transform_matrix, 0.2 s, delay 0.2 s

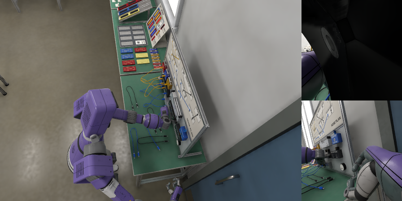R 474 -265 120, -10 86 -50, 80 37 47, 12, tips 18 28 106, 18 66 108, 6 43 74, -10 40 66. L 579 312 56, 24 40 -88, 1 -91 -41, 0, tips 15 -36 107, 19 -55 109, 7 -45 63, -10 -43 56. Base. Camera 167 -446 1576, 17 50 -85, 98 -19 8
right matrix: -0.588 0.802 -0.102 0.474 0.354 0.369 0.859 -0.265 0.727 0.469 -0.501 0.120; gripper: 0.012; thumb: 0.018 0.028 0.106; index: 0.018 0.066 0.108; middle: 0.006 0.043 0.074; ring: -0.010 0.040 0.066
left matrix: 0.970 0.012 0.244 0.579 -0.090 -0.910 0.404 0.312 0.227 -0.414 -0.882 0.056; gripper: 0.000; thumb: 0.015 -0.036 0.107; index: 0.019 -0.055 0.109; middle: 0.007 -0.045 0.063; ring: -0.010 -0.043 0.056
base: 0.000 0.000 0.000

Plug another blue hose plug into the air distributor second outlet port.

right matrix: -0.587 0.803 -0.103 0.475 0.354 0.369 0.859 -0.264 0.728 0.468 -0.501 0.120; middle: 0.006 0.043 0.073
left matrix: 0.970 0.009 0.244 0.575 -0.093 -0.911 0.403 0.312 0.226 -0.413 -0.882 0.056; thumb: 0.022 -0.060 0.090; index: 0.024 -0.033 0.091
